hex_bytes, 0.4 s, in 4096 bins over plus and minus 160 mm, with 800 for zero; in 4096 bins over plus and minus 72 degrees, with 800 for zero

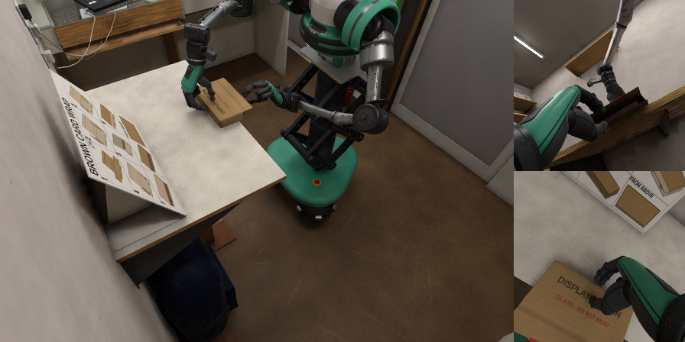R -173 708 900, 40 91 10, -75 39 -53, 30, tips 16 24 124, 24 69 125, 6 69 125, -10 40 66, -21 39 60. L -41 745 976, -89 7 -46, 5 100 5, 17, tips 15 -31 124, 23 -63 126, 7 -63 125, -10 -40 66, -21 -39 59. Base. Camera 1694, 0 77 64, 100 1 0

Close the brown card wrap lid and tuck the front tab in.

8047F87F2800800800B9F80080080080080080080080080080080080080080080084172E8086DA87982471B8078EE8078007088007F3712800800800800800800800800800800
